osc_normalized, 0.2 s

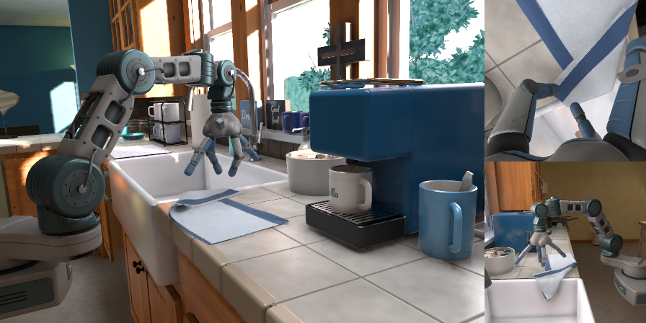R 596 71 75, 0 0 -100, -32 95 0, 34, tips 0 -26 158, 124 0 138, 0 26 157, -124 0 138. Camera 174 -940 285, 42 89 -17, 90 -43 -5

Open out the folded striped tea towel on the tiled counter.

[0.000, 0.000, 0.000, 0.000, 0.000, 0.000, 0.57, 0.000, 0.000, 0.000, 0.000, 0.000, 0.000, 0.000, 0.000, 0.000, 0.000, 0.000, 0.000]
